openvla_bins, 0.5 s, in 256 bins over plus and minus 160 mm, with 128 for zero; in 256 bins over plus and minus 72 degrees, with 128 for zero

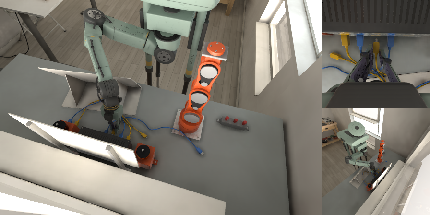R -229 99 867, -9 70 70, -96 -24 12, 15. Base. Camera 860, 3 -51 -86

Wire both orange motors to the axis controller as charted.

126 137 123 128 128 128 0 128 128 128
